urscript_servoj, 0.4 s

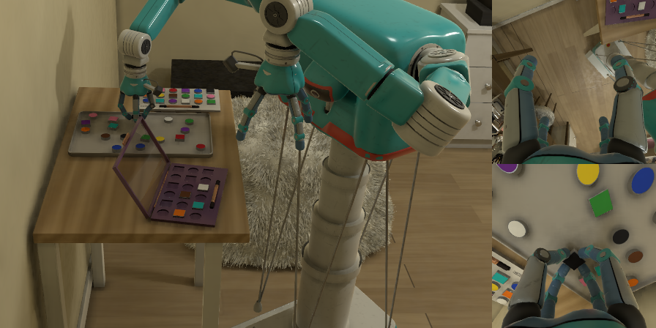R joints 51 87 -74 106 86 -62 58, 383 -466 39, 0 0 -100, 89 -45 0, 22, tips 0 -17 123, 18 0 123, 0 19 123, -18 0 123. L joints 86 59 -46 101 -77 115 -26, 431 242 359, 0 0 -100, 0 -100 0, 126, tips 0 73 123, 73 0 123, 0 -73 123, -73 0 123. Torso joints 457. Base. Camera 1069 1075 911, -49 -70 -52, -84 54 6
servoj([0.8896, 1.5153, -1.3000, 1.8422, 1.4961, -1.0907, 1.0151]) # right
rq_move(210) # right
set_thumb([0.000, -0.017, 0.123]) # right
set_index([0.018, 0.000, 0.123]) # right
set_middle([0.000, 0.019, 0.123]) # right
set_ring([-0.018, 0.000, 0.123]) # right
servoj([1.4927, 1.0362, -0.8069, 1.7589, -1.3354, 2.0064, -0.4542]) # left
rq_move(0) # left
set_thumb([0.000, 0.073, 0.123]) # left
set_index([0.073, 0.000, 0.123]) # left
set_middle([0.000, -0.073, 0.123]) # left
set_ring([-0.073, 0.000, 0.123]) # left
set_torso([0.457])
set_base([0.000, 0.000, 0.0000])

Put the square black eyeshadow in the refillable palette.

servoj([0.9335, 1.3812, -1.2846, 2.0297, 1.3551, -1.1990, 1.4212]) # right
rq_move(240) # right
set_thumb([0.000, -0.013, 0.121]) # right
set_index([0.013, 0.000, 0.121]) # right
set_middle([0.000, 0.013, 0.121]) # right
set_ring([-0.013, 0.000, 0.121]) # right
servoj([1.4930, 1.0365, -0.8067, 1.7581, -1.3350, 2.0069, -0.4550]) # left
set_base([0.000, 0.000, -0.0005])
